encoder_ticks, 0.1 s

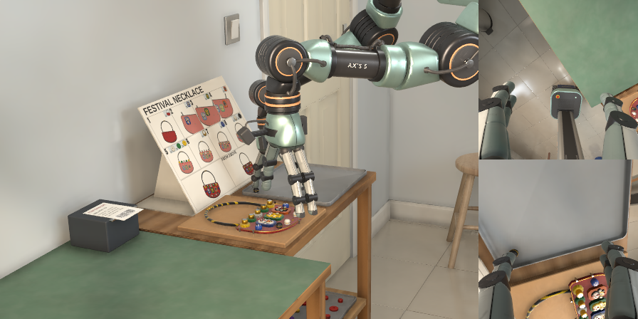R joints -7 35 72 44 -75 -131, 332 -460 41, -7 14 -99, -47 87 15, 126, tips 0 -76 145, 12 74 147, -12 74 147. L joints 41 -12 58 -9 -99 96, 614 134 243, 0 0 -100, 0 -100 0, 126, tips 0 75 145, 12 -74 147, -12 -74 147. Torso joints 945. Base. Camera 1195 1283 699, -38 -88 -29, -91 41 -4
1971,2443,2872,2553,1199,556,126,0,-76,145,12,74,147,-12,74,147,2513,1917,2709,1948,917,3142,126,0,75,145,12,-74,147,-12,-74,147,945,0,0,2048

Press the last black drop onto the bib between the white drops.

1951,2440,2900,2553,1197,572,126,0,-75,145,12,74,146,-12,74,147,2513,1917,2710,1948,916,3142,126,0,75,145,12,-74,147,-12,-74,147,945,0,0,2048
